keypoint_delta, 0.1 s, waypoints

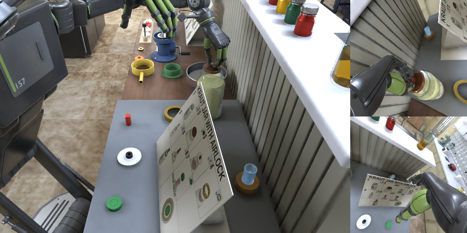R -61 241 604, 0 100 0, 95 0 -31, 96, tips 15 -12 123, 21 106 124, 4 106 125, -13 107 122, -28 104 102. L 143 501 910, 0 100 0, -67 0 74, 10, tips 14 -32 124, 23 -59 126, 6 -56 125, -10 -43 56, -22 -42 51. Base. Camera 1540, 0 64 77, 100 0 0

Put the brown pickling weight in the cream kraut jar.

R500501500500499500500499500 L501503500506499493492499508t502480493i498511496m500507497r500500500l500500500
